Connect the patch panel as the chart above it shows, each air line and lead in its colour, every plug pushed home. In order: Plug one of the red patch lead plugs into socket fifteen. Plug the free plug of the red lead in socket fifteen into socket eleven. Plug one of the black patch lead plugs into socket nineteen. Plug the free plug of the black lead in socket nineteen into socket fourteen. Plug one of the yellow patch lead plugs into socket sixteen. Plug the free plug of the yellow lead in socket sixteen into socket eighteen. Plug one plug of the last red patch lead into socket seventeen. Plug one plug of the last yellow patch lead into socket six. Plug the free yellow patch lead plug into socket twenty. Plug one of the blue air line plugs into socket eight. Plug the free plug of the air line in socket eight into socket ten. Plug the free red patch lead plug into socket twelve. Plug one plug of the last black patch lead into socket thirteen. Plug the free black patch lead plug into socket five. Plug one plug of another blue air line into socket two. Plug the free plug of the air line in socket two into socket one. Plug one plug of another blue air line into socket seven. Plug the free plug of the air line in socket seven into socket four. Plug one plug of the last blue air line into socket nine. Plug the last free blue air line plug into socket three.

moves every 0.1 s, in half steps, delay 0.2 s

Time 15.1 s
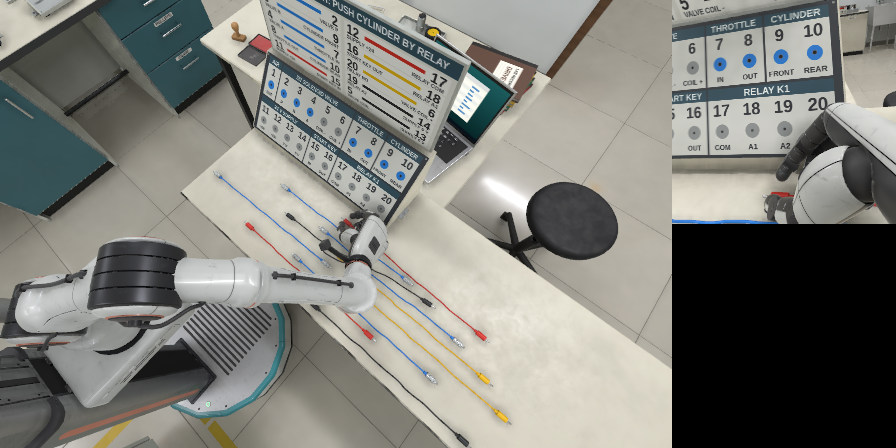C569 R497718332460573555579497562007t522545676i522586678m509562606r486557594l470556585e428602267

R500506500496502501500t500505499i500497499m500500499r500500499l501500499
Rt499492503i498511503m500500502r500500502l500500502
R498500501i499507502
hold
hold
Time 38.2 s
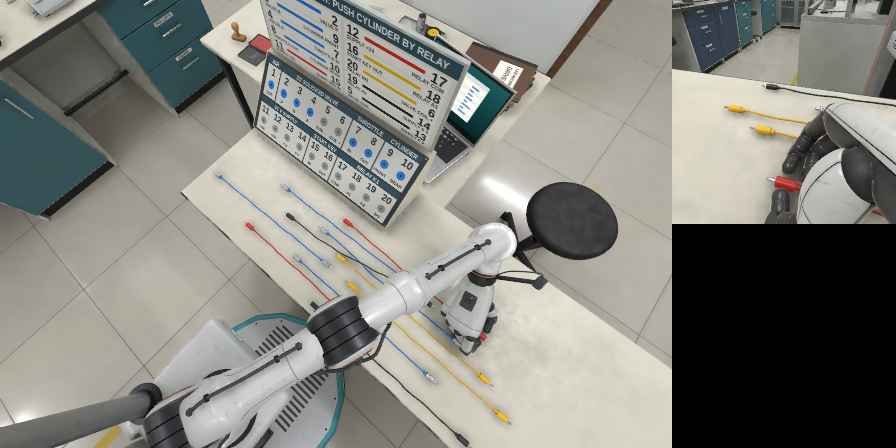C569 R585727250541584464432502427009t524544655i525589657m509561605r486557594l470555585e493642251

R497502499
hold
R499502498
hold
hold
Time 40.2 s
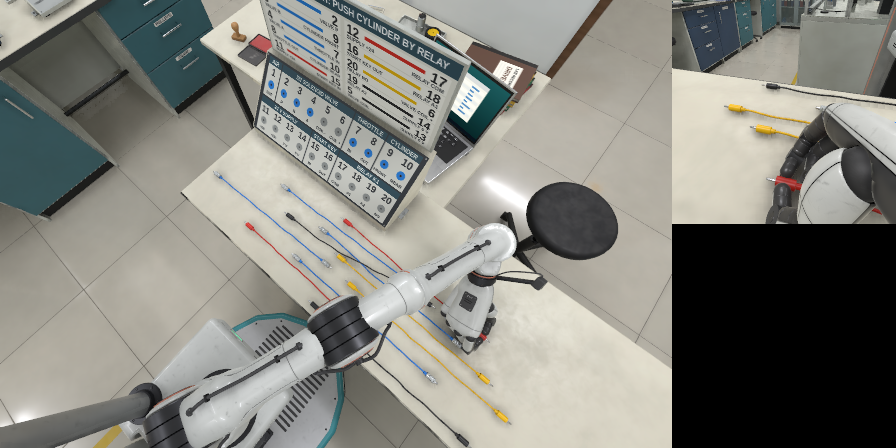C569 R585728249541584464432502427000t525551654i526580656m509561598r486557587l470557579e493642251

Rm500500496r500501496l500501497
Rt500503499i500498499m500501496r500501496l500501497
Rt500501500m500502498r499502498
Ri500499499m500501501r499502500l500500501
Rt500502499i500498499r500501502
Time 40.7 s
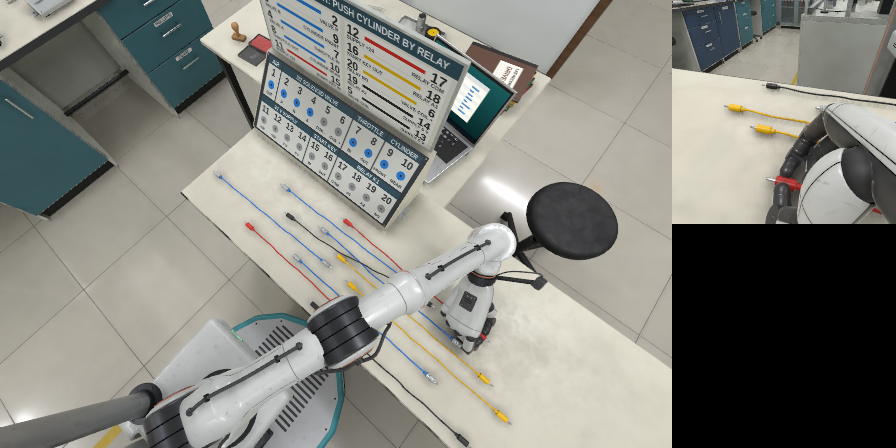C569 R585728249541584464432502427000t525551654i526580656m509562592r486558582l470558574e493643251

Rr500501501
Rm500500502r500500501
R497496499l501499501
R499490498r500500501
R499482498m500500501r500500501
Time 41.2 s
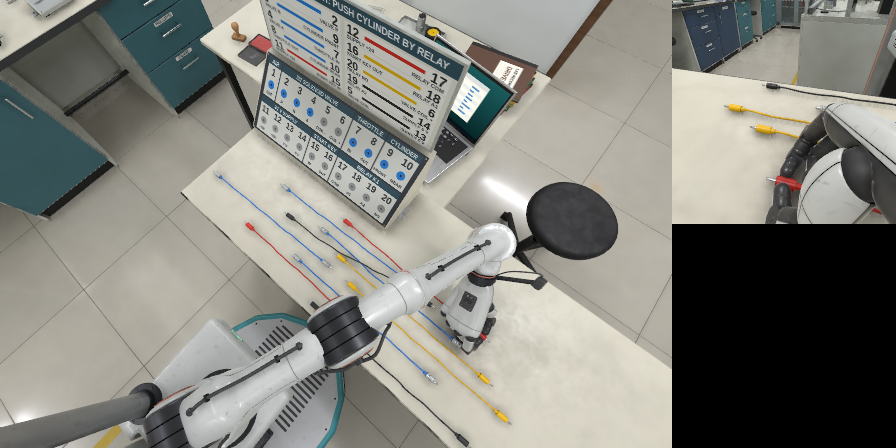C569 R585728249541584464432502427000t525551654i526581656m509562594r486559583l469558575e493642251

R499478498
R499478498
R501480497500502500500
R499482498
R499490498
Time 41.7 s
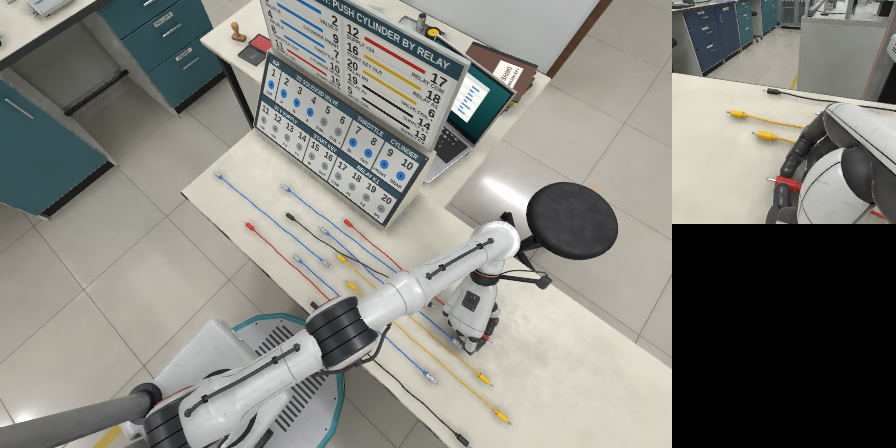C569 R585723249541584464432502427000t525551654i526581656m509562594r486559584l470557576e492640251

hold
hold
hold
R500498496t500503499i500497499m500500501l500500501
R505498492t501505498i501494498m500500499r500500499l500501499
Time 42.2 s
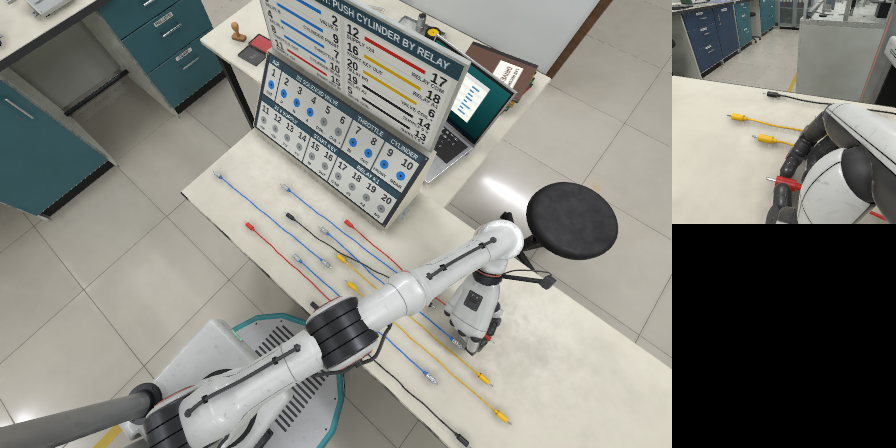C569 R585722249540584464431502427000t525551654i526581656m509562594r486559584l470557576e493640251

R507498491t501506498i501494497m500501497r500501497l500501498
R508498493t501506498i501494497m500501496l500501497
R508498493i501494497m500501497r500501497l500501498
R507498491t501506498m500501498l500501498
R505498492r499501498
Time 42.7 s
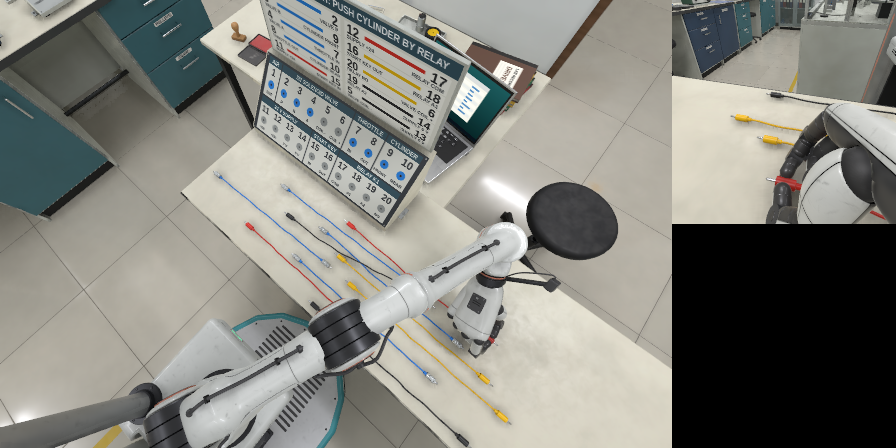C569 R588722247540584464431502428000t525551654i526580656m509563591r486560581l469559574e494642250

R506498493m500500499
R508498493
R507498491
R507498491
R508498493
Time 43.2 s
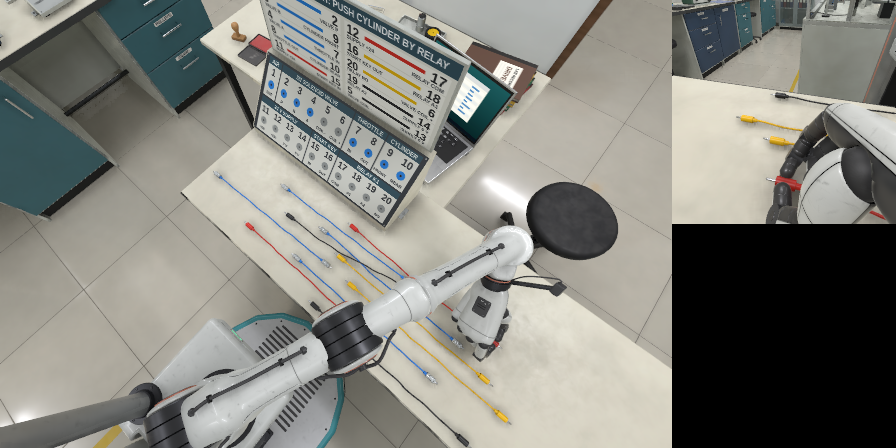C569 R590722245540584464431502428000t525551654i526580656m509564589r485561580l468559572e495644249

R506498493
R505498492
R507498491
R505498492
R502498495
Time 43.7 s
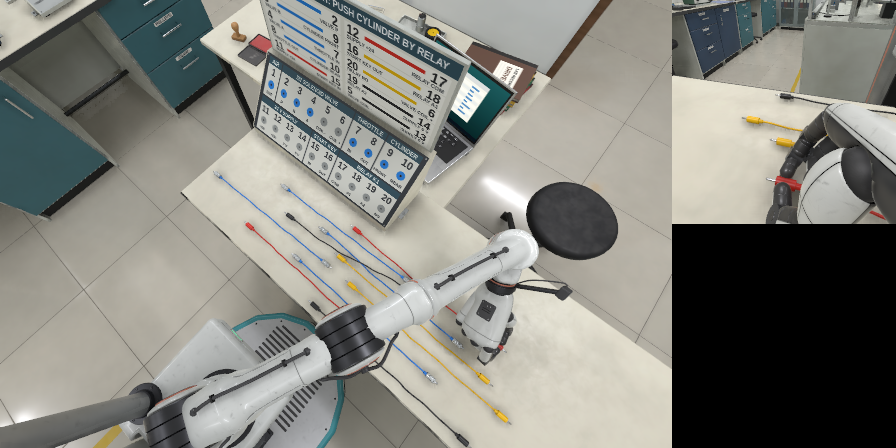C569 R592722243540584464431502428000t525551654i526580656m509564589r485561580l468559572e496647248

hold
hold
R510496494500494500500t501508497i501493497
R522496485500490500500t501510495i502490495
R534496478498486501500
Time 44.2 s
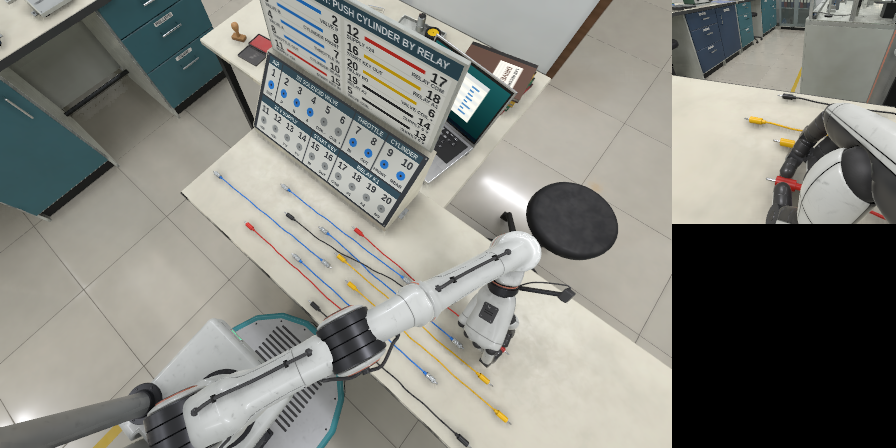C569 R593722242541584464432502427000t525551654i526580656m509564589r485561580l468559572e496647248

R543496477498480501500t501511496i502489495
R541494478498476501500t501512495i502488494
R535490480500474500500t502515494i503486493
R529490487501474502500t502517492i503484491
R524488491501476502500t503519490i504482489
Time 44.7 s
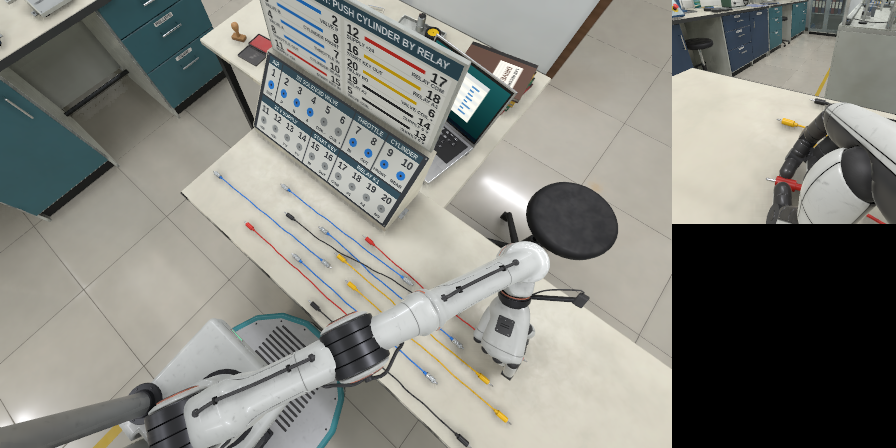C569 R605721236546584472447500415000t524552655i526579657m509564589r485561580l468559572e497645244

R521488492503474501500t503521488i504480487
R519488493503474501500t504523487i505478486
R517488494501476502500
R516488496501476502500
R516486496501474504500
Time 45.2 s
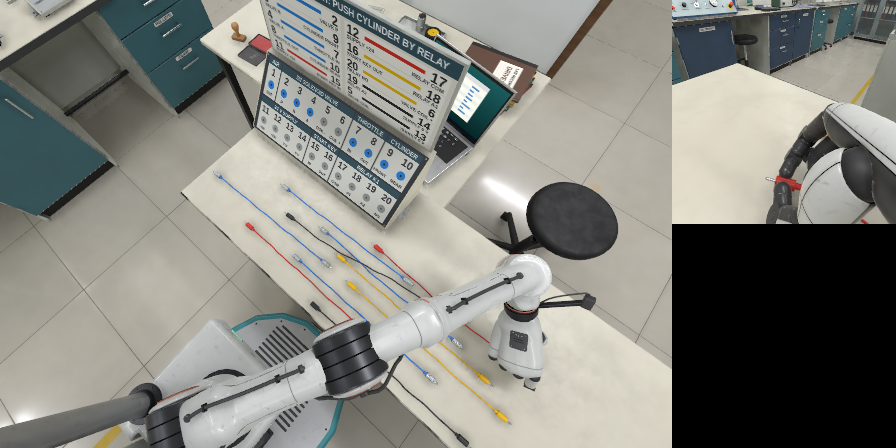C569 R612719235549586483469499405000t525552655i526579657m509564589r485561580l468559572e495635241

R514486497502474506500
R514486497501476504500
R515484499500476504500
R513486499500476506500
R513484499500476506500
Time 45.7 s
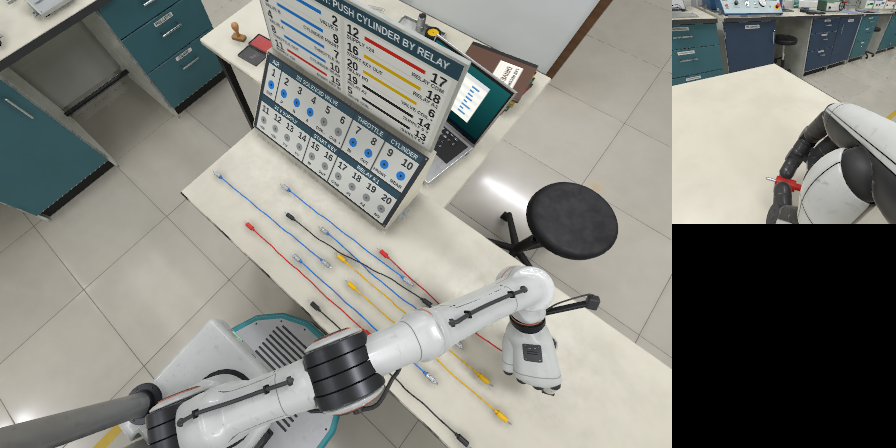C569 R616716235547588496492499400000t525552655i526579657m509564589r485561580l468559572e493627237

R512484498500476506500
R510484498500476506500t503521488i504480487m500500499
R511484500500476506500t504523487i505478486
R510484503500476506500t503522488i504479487r500501499
R511484500500476506500
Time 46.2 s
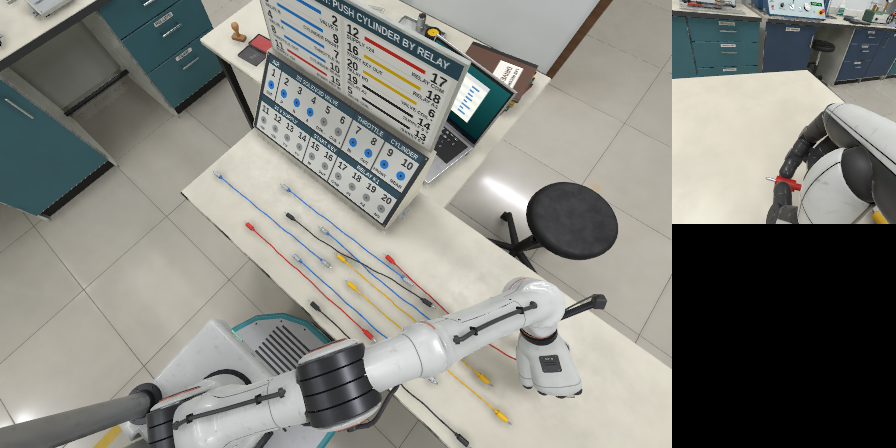C569 R620713235540591506515499401000t525552655i527579657m509564589r485561580l468559572e491622233

R510486498500476506500t504523487i505478486
R507486502500482504500
R503488501501488502500
R500494500t503522488i504480487
Rt503518491i504483490
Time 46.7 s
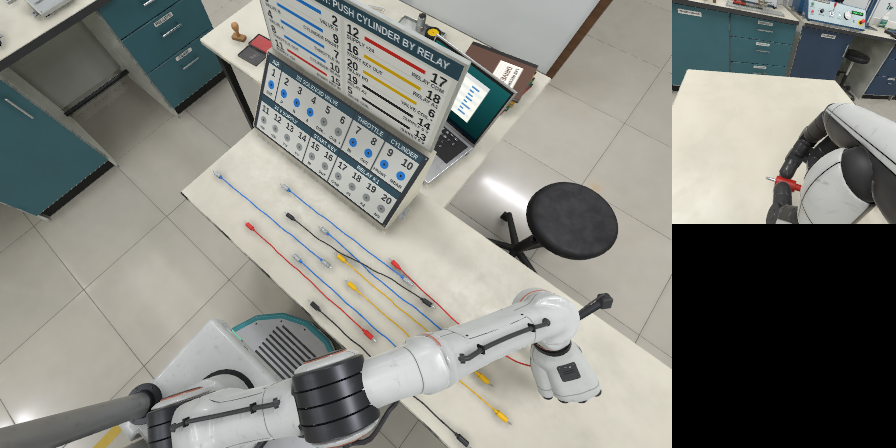C569 R622710236534593512534500406000t525552655i526579657m509564588r485561579l468559572e491619230

R498498501t502514493i503487492m500501499r500501499l500501499
Rt501510495i502490495
Rr500500499l501500500
Rm500500501
R498488505500498500500
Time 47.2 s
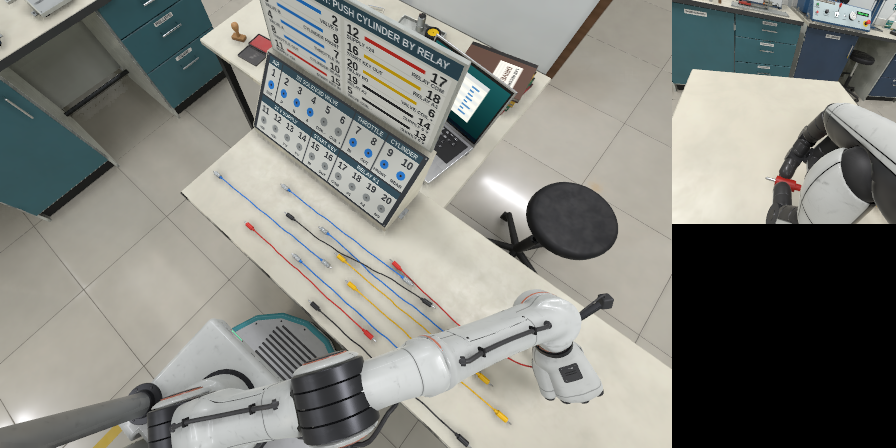C569 R622710236534593513534501406000t525552655i526579657m509565588r486562578l468560571e491619230

R499476513498496501500
R498460522498492501500
R499448530499490503500
R500442532499490503500
R500442534499490503500
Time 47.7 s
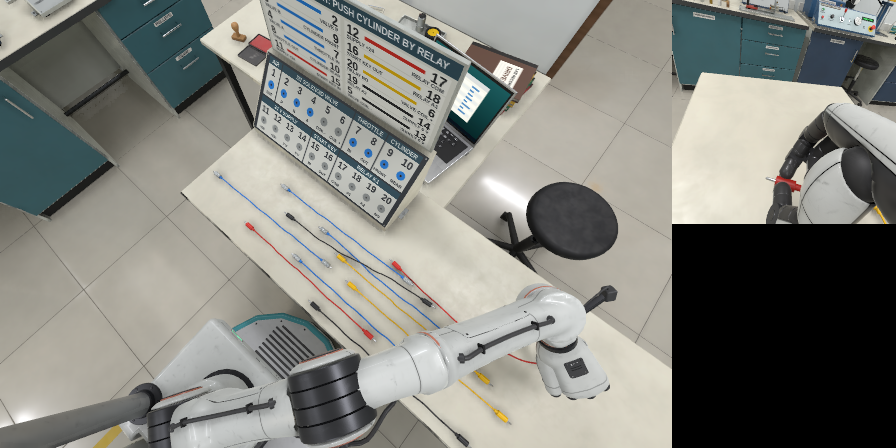C569 R623705240533594513538500408000t525552655i526579657m509565588r486562579l469560572e490618231

R498442533501490502500
R498442533501490502500
R500442532498488501500
R498442535498486501500
R498444535501486502500
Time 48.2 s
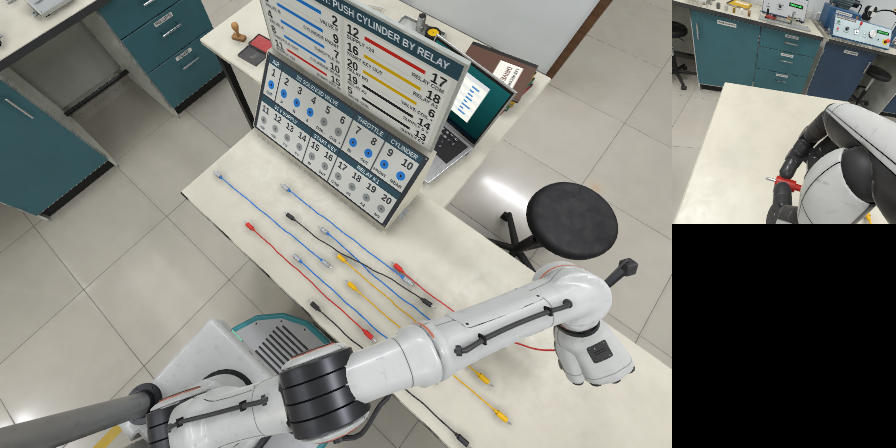C569 R623688250529594515548500412000t525552655i526579657m509565588r486562579l469560572e487616233

R496444534499486503500
R495444532499484503500t502512494i502489494r500500501
R493444533499484503500t502511495
R491442533498482501500t502513493i502488493
R488446537498478501500t502511495i502490495
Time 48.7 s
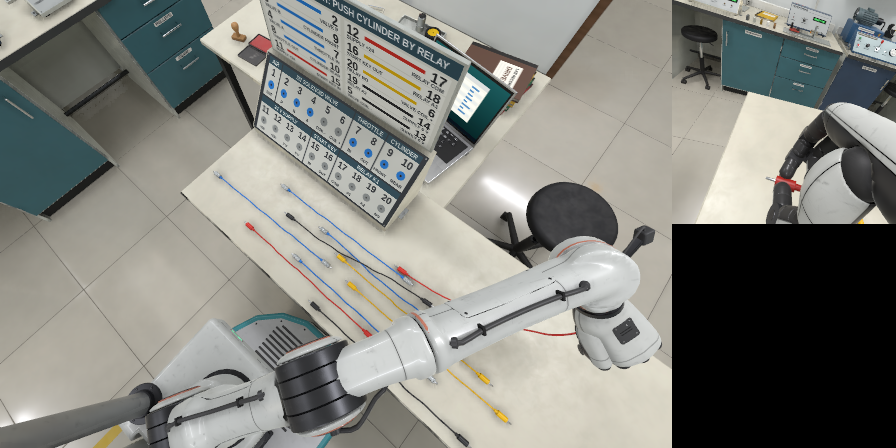C569 R622673260524595518560500420000t525552655i526579657m509565588r486561579l469560572e486615235

R485448534499476503500
R482446532499476503500
R482448531498474501500t502513494i503488493
R480454531498474501500t501511495i502490494
R479458529499472503500t502512494i502489493
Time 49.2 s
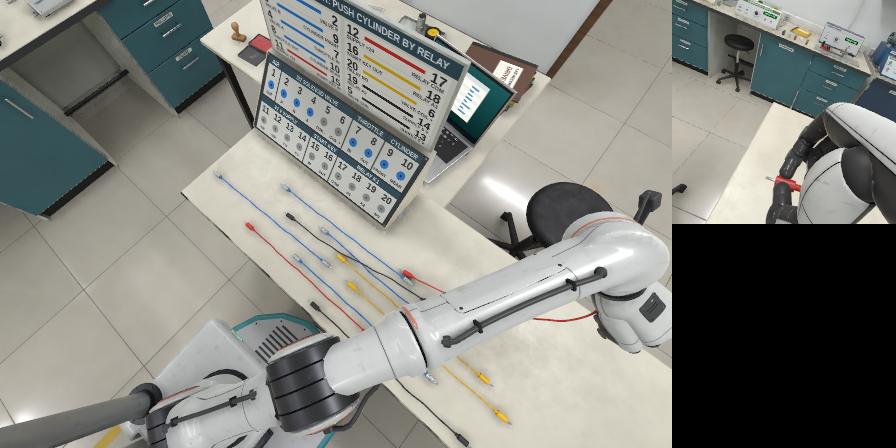C569 R619659269518596520576499435000t525552655i527579657m509565589r486561579l469560572e483612235

R478458528499472503500t501511494i501489494r499500499
R478462526499474503500t502512494
R476462526498474501500t502511495
R474466527500474500500i502490495
R474468527501472502500t502513493i503488493
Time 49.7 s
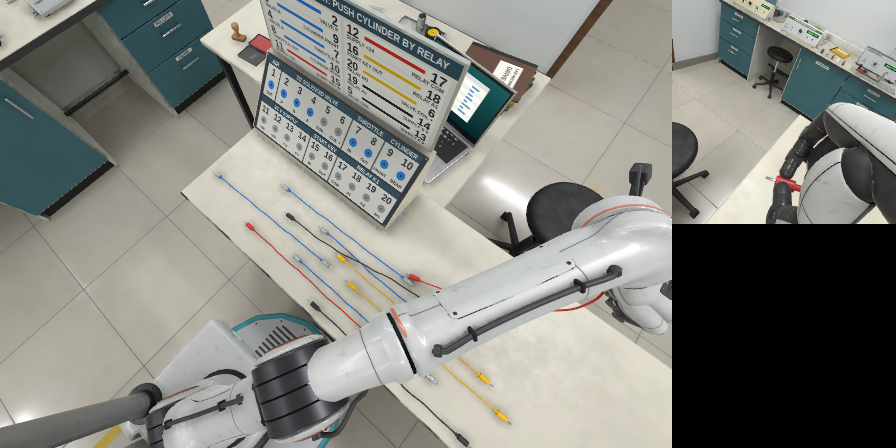C569 R613648277511597521590499457000t525552655i526579656m509565589r485561579l469560572e480608235

R473470525500472500500t502516492i503485492
R473474523500474500500t502518491i503483490
R468476523501474502500t503520489i503481488
R469480520501472502500t503522488i504479487
R469482520500472500500t504523487i505478486
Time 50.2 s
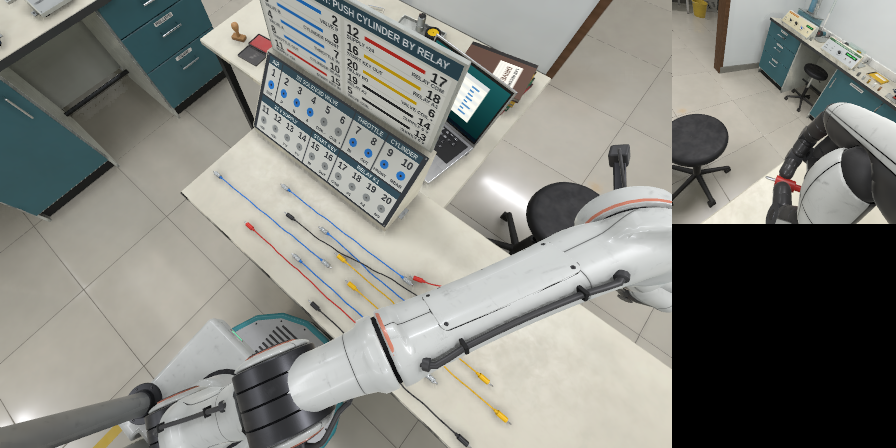C569 R605642285504597522598500481000t525552655i526579656m509565589r485561579l469560572e476603233

R467482521502474499500t503523487
R467484519503474501500
R467486519501472502500
R467486519501472502500
R467486519502474499500
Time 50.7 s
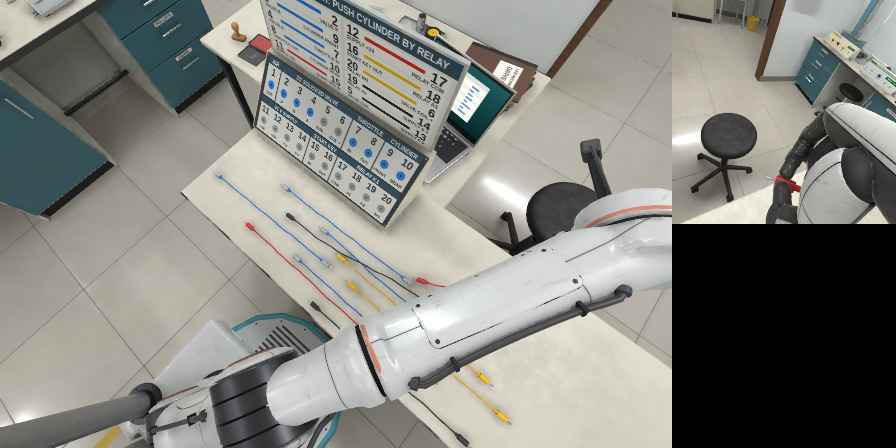C569 R598638290499598522600500505000t525552655i526579656m509565589r485561579l469560572e472600231

R472488515502478499500
R479492512503484501500
R488494507503492501500
hold
Rt503519490i504482489
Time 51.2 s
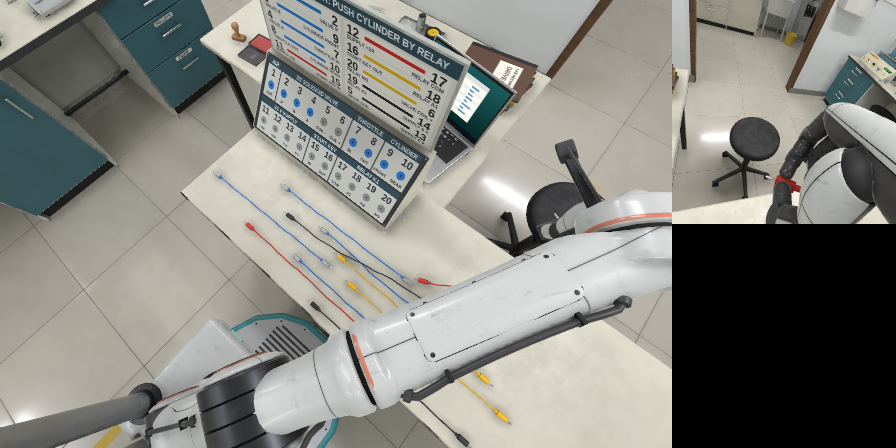C569 R591636295494597522597500525000t525552655i526579656m509565589r485561579l469560572e470598230

Rt502515493i503486492m500500498r500501498l500501499
Rt501510495i502490495
Rm500500499r500501499
Rm500500501l501499501
hold
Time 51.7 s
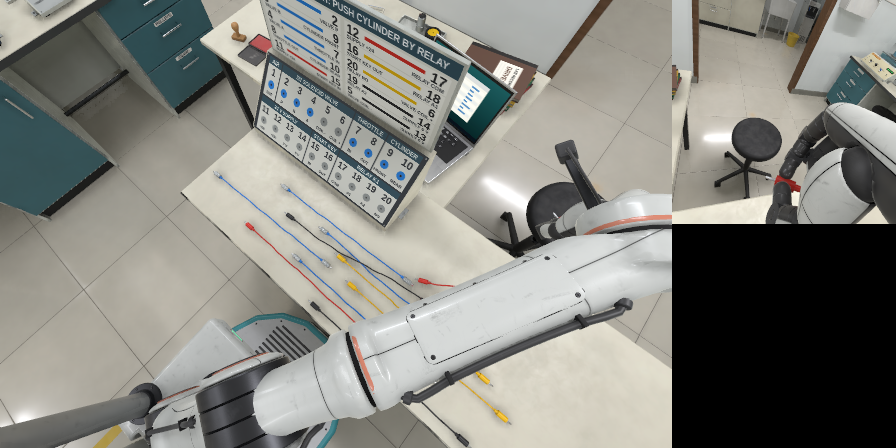C569 R591636295494597522597500525000t525552655i526579657m509565587r485562578l468561571e470597230

Rr500499501
hold
B500504500
B500513500
B500524500
Rt501511495i502490494m500499501 B500535500
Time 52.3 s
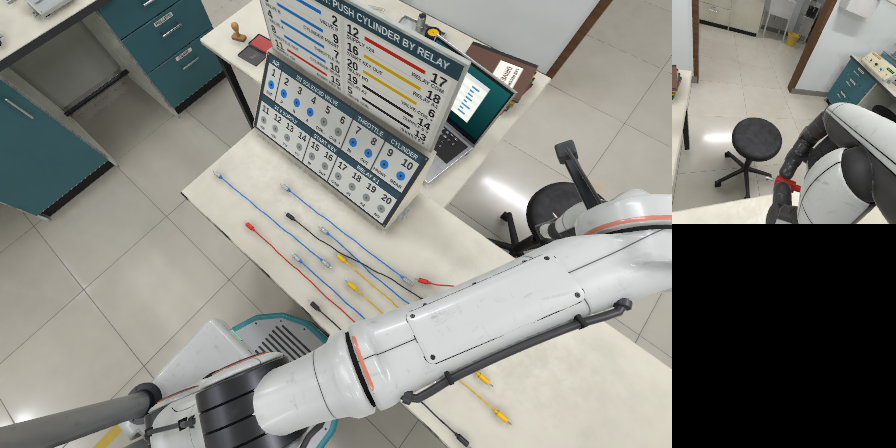C569 R589636296494597522597500525000t525552655i526579657m509565588r486561579l468560572e468598231

B500544500
B500552500
B499558500
B499563500
R496496500 B500565500
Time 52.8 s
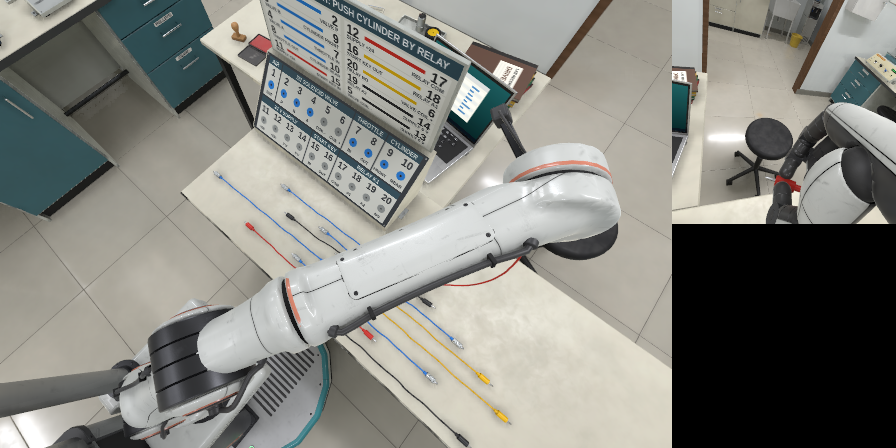C569 R570636313494597522597500525000t525552655i526579656m509564589r486561579l468560572e449598247

B500565500
B499562500
B499559500
B500554500
B500546500
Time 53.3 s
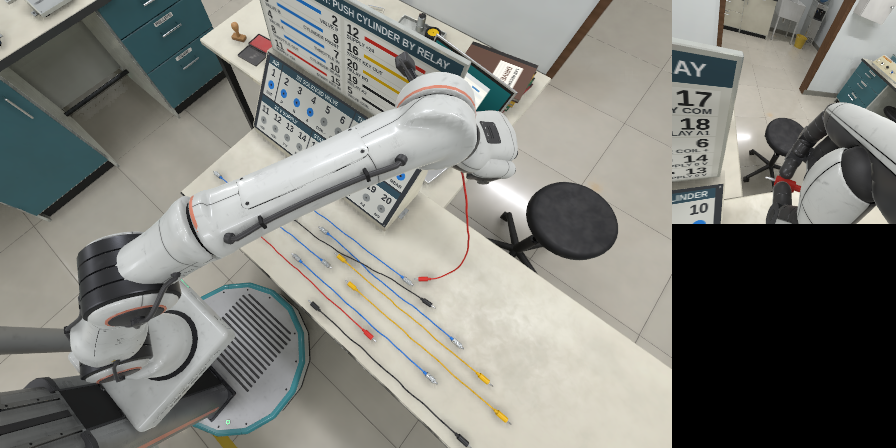C569 R543635335494597522597500525000t525552655i526579656m509564589r486561579l468560572e422598270

B500536500
B500526500
B500515501
hold
hold
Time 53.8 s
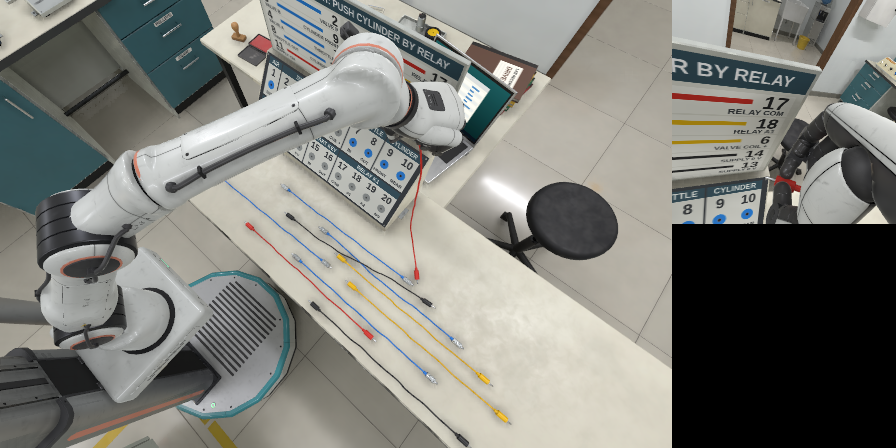C569 R529635347495597522597500525000t525552655i526579656m509564589r486561579l468560572e409597281

hold
hold
hold
hold
R485510501500504500500
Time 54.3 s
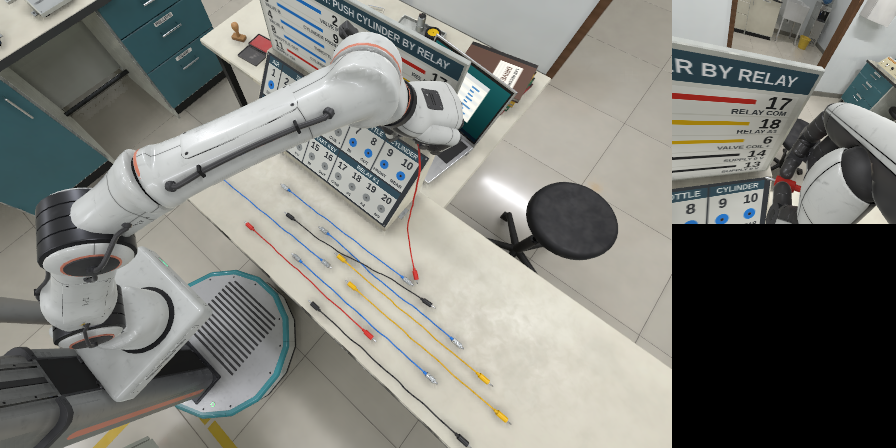C569 R529635347494597522597500526000t525552655i526579656m509564589r486561579l468560572e408598281

R472524506498506501500
R459534511497510499500t502512494i502489494
R454540513497512499500
R450544515496512500500
R450546515496512500500t502514493i503487493
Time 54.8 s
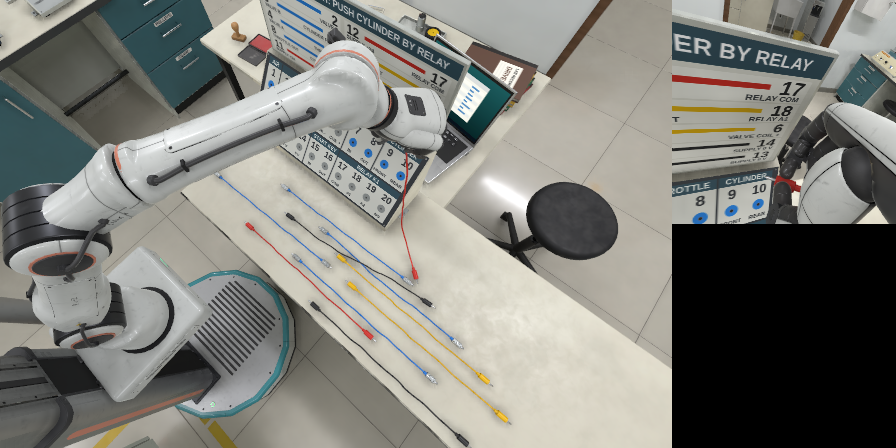C569 R522643349496598521598500519000t525552655i526579656m509564589r486561579l468560572e399592280

R452546514496514500500t502517492i503485491
R451544512496514500500t502519490i503482489
R452544514496512501500t502516492i503485491
R452544514496512501500t502519490i503482489
R454544513496512500500t503521488i501480487
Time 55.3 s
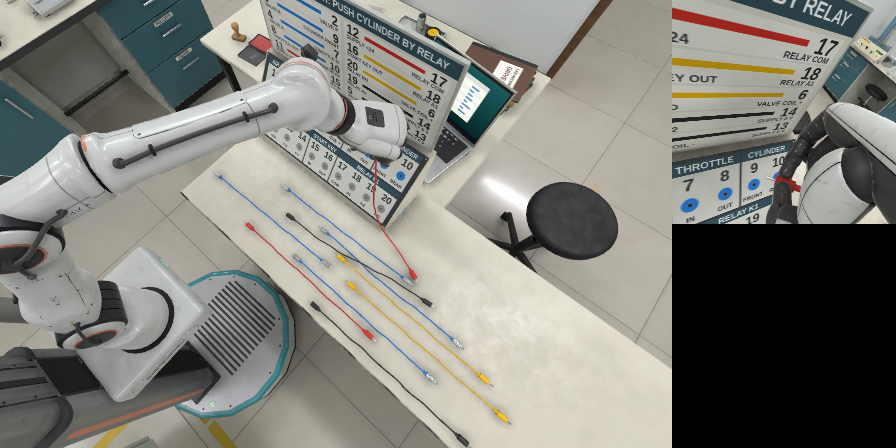C569 R509656354498598519600500506000t525552655i529579657m509564589r486561579l468560572e389587280

R451542512496514500500t504523487i501478486
R449544513496514501500
R450544515496514501500t504523487
R452544514494516502500i505479486
R452542514494516502500
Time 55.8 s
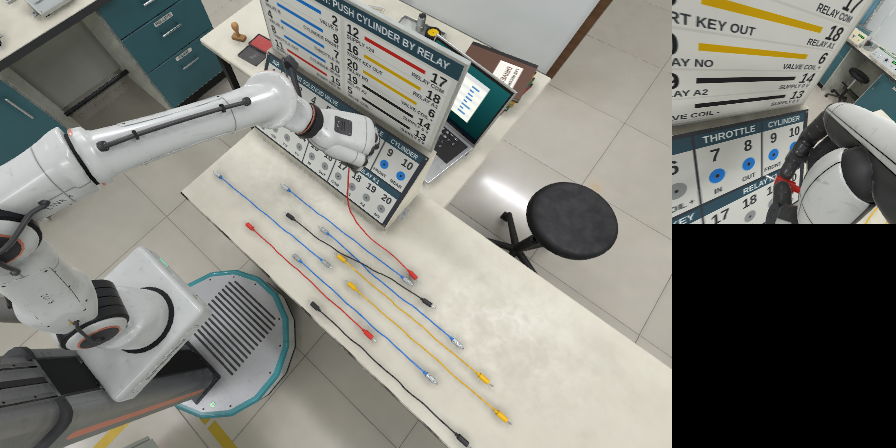C569 R497668357501599516600500494000t525553654i526578656m509564589r486561579l468560572e384585281

R448544516494518502500
R448540516494518502500
R448540516493518503500
R449538518493520503500
R448536520493524503500
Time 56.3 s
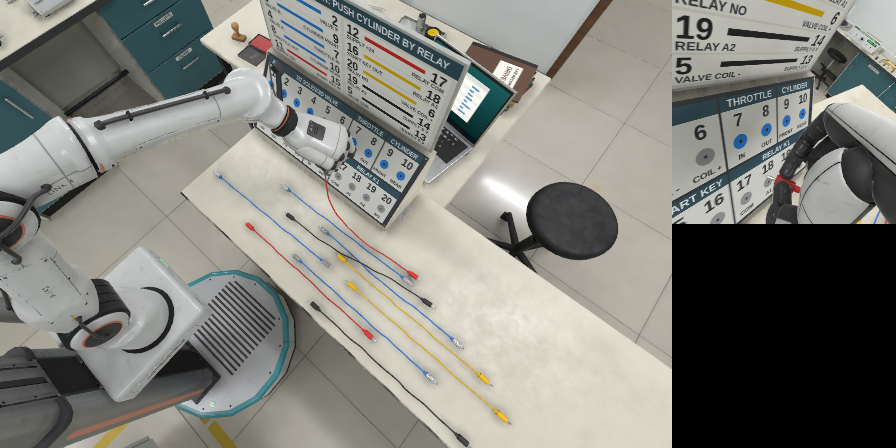C569 R484680362502599512597501477000t525553654i526579656m509564589r486561579l468560572e381585285

R446536521493524503500
R446536521493526505500
R448536520491526505500
R450538521491526505500
R455542524491526505500
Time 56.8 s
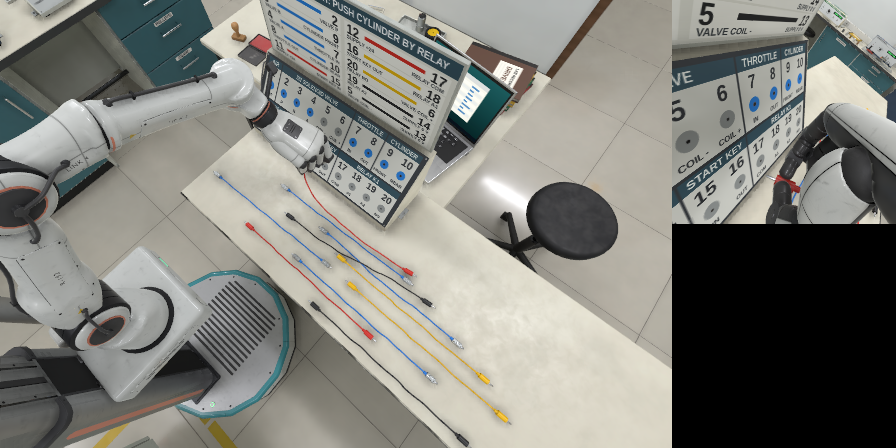C569 R470690367502600505589501455000t525553654i526579656m509564589r486561579l468560572e381588294

R464548524491524505500
R475554525494522507500
R488544518496516506500
R495528510497508503500
hold
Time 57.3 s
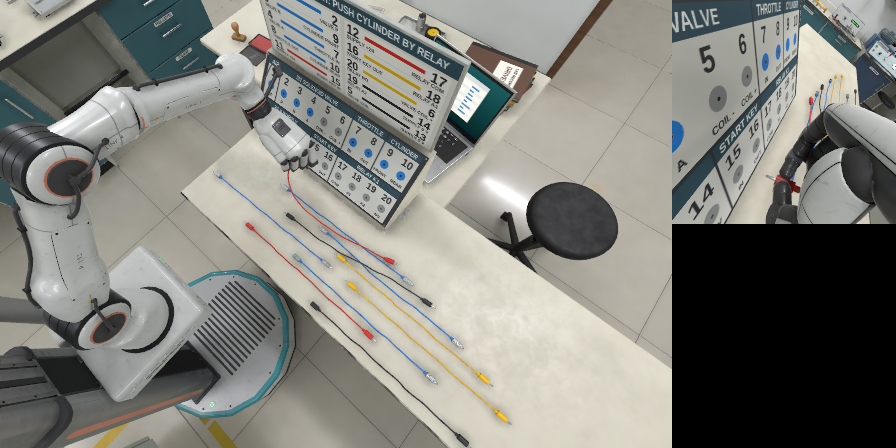C569 R460703374498600498576500435000t525553654i526579656m509564589r486561579l468560572e385598309

R500502500501500502500
Rt503521488i505480487
Rt502517491i503484490m500501499r500501499l500500499
Rt501513494i502488493m500501497r500502498l500501499
Rt501510495i502490494m500501498r500501499
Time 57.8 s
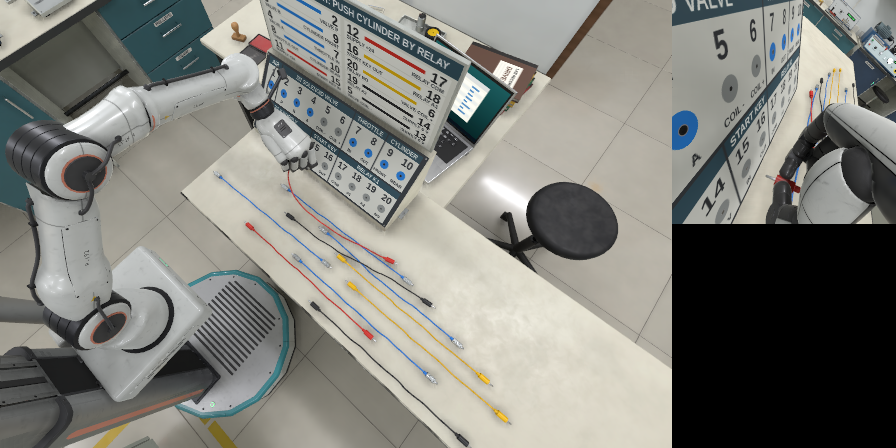C569 R460706375497600497575500434000t525553654i526579656m509564589r486561579l468560572e386601312

R500498496m499500500l501500500
Rm500500502l501499501
R501496497
hold
hold
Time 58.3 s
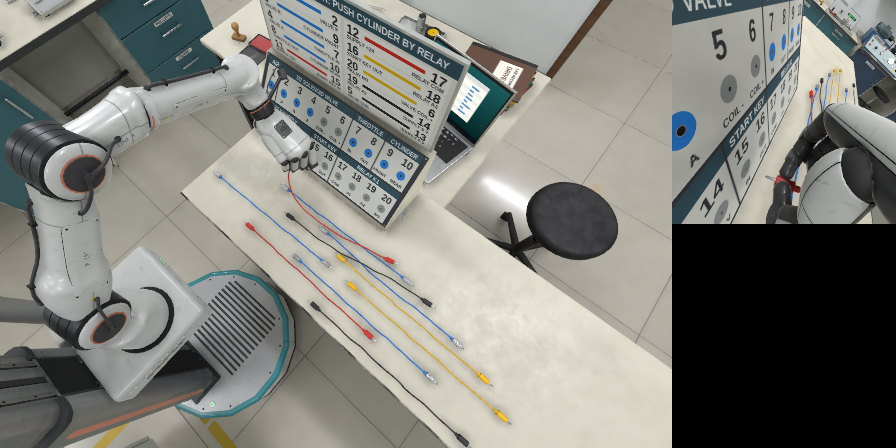C569 R460706375497600497575500434000t525553654i526579656m509565588r486562578l468560571e386601312

Ri502490495r500499501
R502500499
R505504502
R508506505498502501500
R509506507
R510508509499500503500
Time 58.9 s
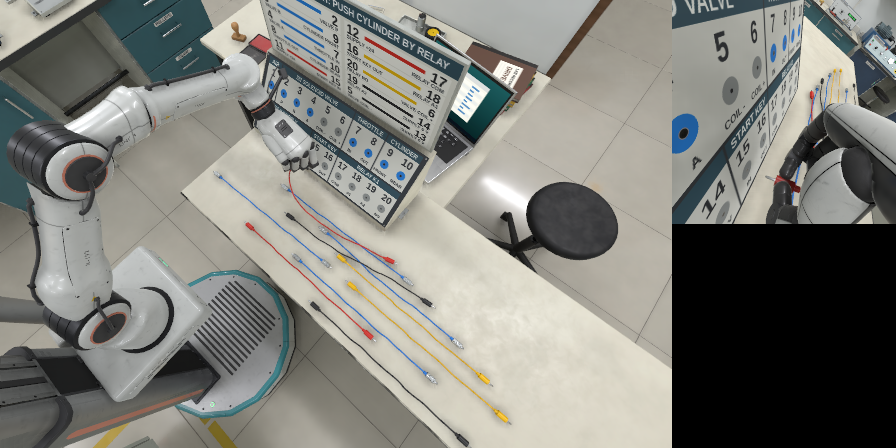C569 R461706376497600497575500434000t525553654i526579656m509565588r486561579l468559572e387602313

R512508508
R511506506498500501500
R506504504
R503502501
hold
